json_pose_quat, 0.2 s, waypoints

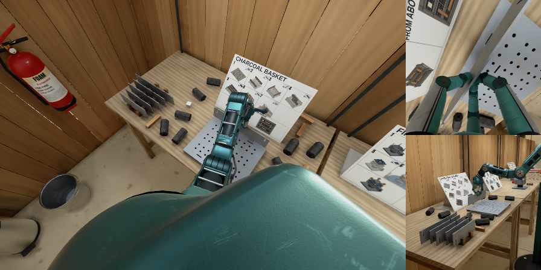R 316 -501 107, -1 -2 -100, -16 99 -2, 0, tips 0 -11 152, 6 3 151, -5 3 151. Base. Camera 81 -47 805, 38 -35 -86, -67 -74 0
{"arm": {"position": [0.316, -0.501, 0.107], "rotation": [0.007, 0.082, -0.997, 0.011], "gripper": 0.000, "thumb": [0.000, -0.011, 0.152], "index": [0.006, 0.003, 0.151], "middle": [-0.005, 0.003, 0.151]}, "base": [0.000, 0.000, 0.000]}

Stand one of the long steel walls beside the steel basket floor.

{"arm": {"position": [0.315, -0.498, 0.100], "rotation": [0.007, 0.087, -0.996, 0.017], "gripper": 0.023, "thumb": [0.000, 0.013, 0.138], "index": [-0.020, -0.012, 0.130], "middle": [0.020, -0.012, 0.130]}}
